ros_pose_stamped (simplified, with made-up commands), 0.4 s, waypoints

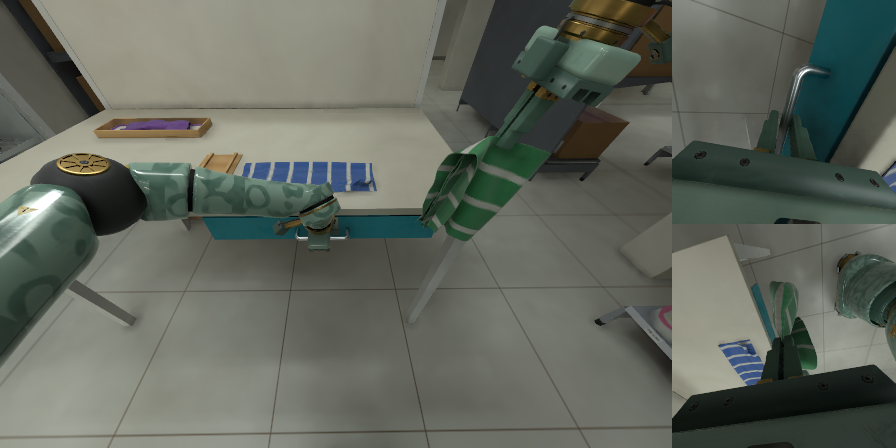R 567 -258 1035, 7 18 -98, -100 -1 -7, 3. L 634 38 722, 38 1 -93, 93 1 38, 17. Base. Head 0 46. Camera 234 0 1191, 70 0 -72, 0 -100 0
right_pose: {position: {x: 0.5665, y: -0.2577, z: 1.0355}, orientation: {x: -0.710, y: 0.697, z: 0.041, w: 0.088}}
right_gripper: {position: 0.0033}
left_pose: {position: {x: 0.6335, y: 0.0384, z: 0.7223}, orientation: {x: 0.691, y: 0.697, z: 0.139, w: 0.133}}
left_gripper: {position: 0.0170}
base: {forward: 0.0000, left: 0.0000, turn_left: 0.000}
head: {pan: -0.001, tilt: 0.797}

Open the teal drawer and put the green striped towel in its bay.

right_pose: {position: {x: 0.5665, y: -0.2577, z: 1.0356}, orientation: {x: -0.710, y: 0.698, z: 0.041, w: 0.088}}
right_gripper: {position: 0.0000}
left_pose: {position: {x: 0.6336, y: 0.0383, z: 0.7221}, orientation: {x: 0.692, y: 0.696, z: 0.138, w: 0.133}}
left_gripper: {position: 0.0090}
base: {forward: -0.0001, left: 0.0000, turn_left: 0.000}
